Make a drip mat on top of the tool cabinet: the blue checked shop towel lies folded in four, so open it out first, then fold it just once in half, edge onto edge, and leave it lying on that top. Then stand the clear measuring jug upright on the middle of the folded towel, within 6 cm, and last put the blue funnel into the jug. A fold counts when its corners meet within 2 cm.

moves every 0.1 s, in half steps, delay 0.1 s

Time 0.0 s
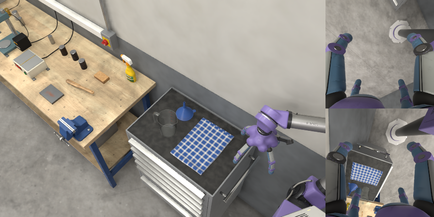C554 R586819414500600500409500460195t500390679i609500679m500609679r391500679 L475819277500600500560500580196t500610679i610500679m500390679r390500679

hold
Ri503500499r497500499
Ri513500494r487500494
Ri523500489r477500489
Ri526500486r474500486
Ri522500486r478500486
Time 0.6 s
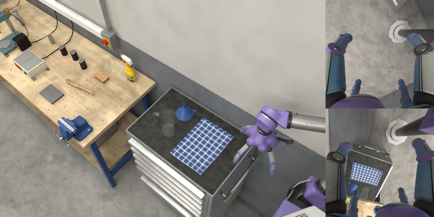C554 R586819414500600500409500460195t500390679i626500672m500609679r374500672 L475819277500600500560500580196t500610679i610500679m500390679r390500679

Ri515500488r485500488
hold
Ri505500496r495500496
hold
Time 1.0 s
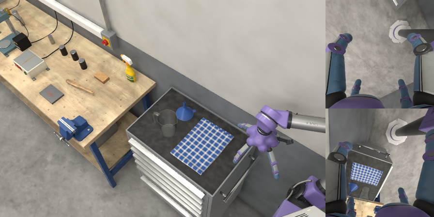C554 R586819414500600500409500460195t500390679i644500659m500609679r356500659 L474819277500600500560500580196t500610679i610500679m500390679r390500679

Li503500499r497500499
Li513500495r487500495
Li523500489r477500489
Li529500483r471500483
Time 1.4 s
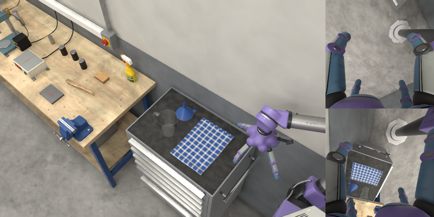C554 R586819414500600500408500460195t500390679i646500657m500609679r354500657 L474819277500600500560500580196t500610679i617500676m500390679r383500676

Li523500484r477500484
hold
Li507500494r493500494
hold
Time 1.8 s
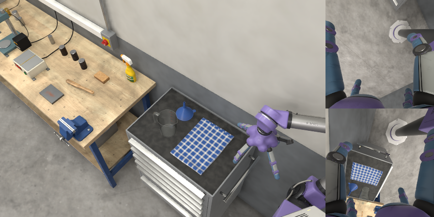C554 R586819414500600500409500460195t500390679i646500658m500609679r354500658 L474819277500600500560500580196t500610679i644500660m500390679r356500660

Rt500501500m500499500 Lt500499500m500501500
R499506504500498500500t500512500m500488500 L496510507505496497500t500488500m500512500
R496514511501494498500t500512500 L486526517515490492500m500512500
R492522520499490496500t500511500m500489500 L480538523522486488500t500489500m500511500
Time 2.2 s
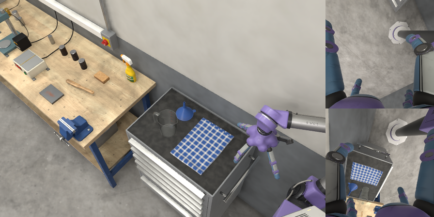C554 R586820414500600500409500459185t500397679i646500658m500602680r354500658 L474820279501600503558497581186t500603679i646500657m500397679r354500657

R488526526499488496500t500506499m500490499 L481544528523484486500t500494500m500511500
R491532531499486496500t500505500m500489500 L488546534522484484500t500495500m500511500
R492536533500484494500t500505500m500489500 L490548539520486481500t500495500m500511500
R488536534500484494500t500507500m500488500 L490552541519488479500t500494500m500511500
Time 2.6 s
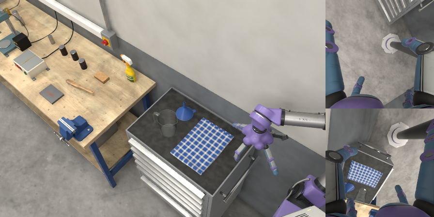C554 R584826420503600499413502450162t500407679i646500658m500589679r354500658 L471829286511597520547477585162t500593679i646500657m500411679r354500657

R488536534501484496500t500508500m500489500 L493556542517488478500t500493500m500511500
R491538537501484496500t500508500m500489500 L501562544516488476500t500492500m500511500
R489538534499484496500t500508500m500488500 L505566545516490474500t500492500m500511500
R488536532501486496500t500508500m500488500 L505570545515492471500t500492500m500512500
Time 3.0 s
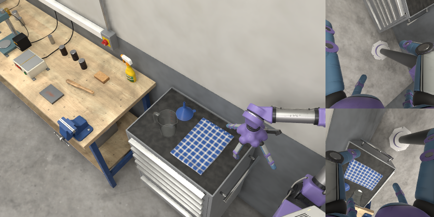C554 R582833427506600499419504441142t500415679i646500658m500577679r354500658 L470840294524592532535461585144t500586679i646500657m500422679r354500657

R490536533501486496500t500508500m500488500 L509572545515492471500t500492500m500512500
R492534533501486496500t500508500m500488500 L512572543513492471500t500492500m500512500
R486534533501486498500t500508500m500488500 L509572540516492469500t500492500m500512500
R488534532501486498500t500511500m500488500 L505566539515490471500t500491500m500512500
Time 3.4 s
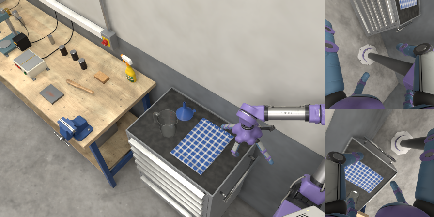C554 R579841435509600499427506432115t500426679i646500658m500561679r354500658 L473857305543578546517444581117t500574679i646500657m500438679r354500657

R492536533501486498500t500512500m500488500 L500558542515486471500t500489500m500512500
R489536534501484498500t500512500m500487500 L487552542515484471500t500488500m500513500
R488536534499484498500t500512500m500487500 L480544546517482472500t500488500m500513500
R489536534499486498500t500512500m500487500 L473534546518482476500t500487500m500513500
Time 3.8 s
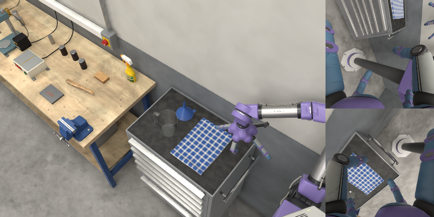C554 R577848441511599499434506425090t500439679i646500658m500549679r354500658 L473867313552563557498434575093t500563679i646500657m500450679r354500657

R489536534500486500500t500512500m500487500 L463524545520480477500t500487500m500513500
R489538534500486500500t500512500m500488500 L454512549520480477500t500487499m500512499
R489538534500486500500t500512500m500494500 L450498554520482477500t500487499m500506499
R488536534500486500500t500512500m500495499 L446484561520484475500t500487500m500505500
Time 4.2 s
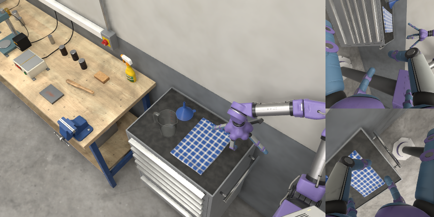C554 R575857449512599499444506418056t500456679i646500658m500532680r354500658 L464871325553542573473426562058t500544679i646500657m500467679r354500657

R489536534499486502500t500512500 L445470569522486475500t500488500m500502500
R489536534499486502500t500503499m500493498 L447460576518490476500t500498499m500505498
R489536534499486502500t500509495i497500503m500482492r503500503 L450454581513492479500t500491495i497500503m500518492r503500503
R489536534499486504500t500503499i499500500m500497499r501500500 L453452584509494478500t500497499i499500500m500504498r501500500
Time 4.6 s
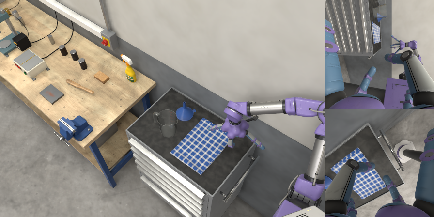C554 R572865456512599499453505412040t500467678i646500658m500527678r354500658 L453864340553521582455425549042t500533678i646500657m500472678r354500657

R489538534499486504500t500510497i497500502m500491495r503500502 L460452588505496478500t500489497i497500503m500511495r503500503
R489538534501486504500t500513495i494500505m500488493r506500505 L466454592501500477500t500486495i494500505m500515492r506500505
R487536536501484504500t500496502i502500498m500507503r498500498 L469456593497500476500t500487494i492500506m500516491r508500506
R489536534501486504500t500494504m500513506 L477458595493502475500t500508505i502500498m500486507r498500498
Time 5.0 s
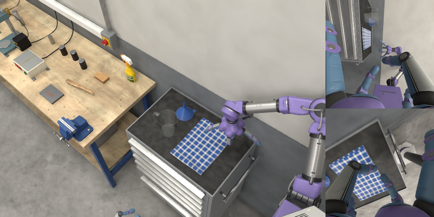C554 R570873464510599499462503407013t500480673i641500661m500513671r359500661 L444854358555510583442433546011t500519673i641500662m500488670r359500662

R489536534501486504500i505500496r495500496 L485460598489506474500t500513507i509500492r491500492
R489538534501486504500 L492462600488508471500
R491538535501486504500 L504462602485510473500m500492503
R489536534502486507500 L515464601485512474500t500500499
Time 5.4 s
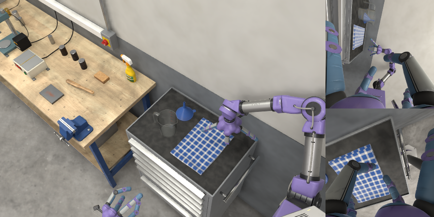C554 R567881471508600500473502404037t500471679i647500657m500528678r353500657 L442845379561504579433450555038t500529679i644500660m500472679r356500660

R489536534502486507500 L525466597483514474500
R490536533503486505500 L536468593482516476500t500501500i502500498r498500498
R489536534503486505500 L546468589480520477500t500501501
R491534531503486505500 L555470586479520479500
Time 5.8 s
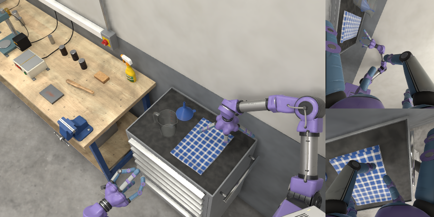C554 R565888478505600501483502402037t500471679i646500657m500528678r354500657 L448838400571500570433471568040t500530678i645500659m500471679r355500659

R492530527503488505500 L565472583479520481500
R494522521503490503500 L571474576478522483500
R495516517503492503500 L577474570476522484500
R496512511 L566480552480518490500
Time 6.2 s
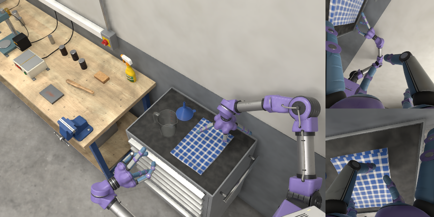C554 R563894484503600503491503400037t500471679i646500657m500528678r354500657 L463832416582499557443492582040t500530679i644500659m500471679r356500659

R498506506501498502500 L536490526489510495500
hold
hold
hold
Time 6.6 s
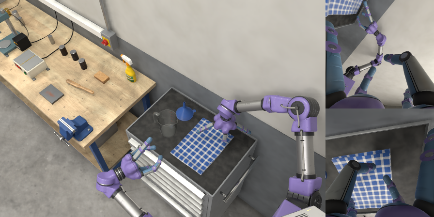C554 R563895485502600504493504400037t500471679i646500657m500528678r354500657 L470830421586500552448501586040t500530679i644500659m500471679r356500659

R502516501498500499500
R504530501498500501500
R504538501498500501500
R504538501496500501500
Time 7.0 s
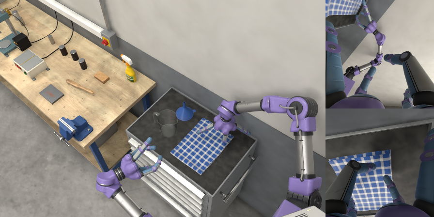C554 R563899485501600503493503400037t500471679i646500657m500528678r354500657 L469831421585500552448501585040t500530679i644500659m500471679r356500659

R502534501496500501500
R501530502498500501500
R502518501499500502500
hold
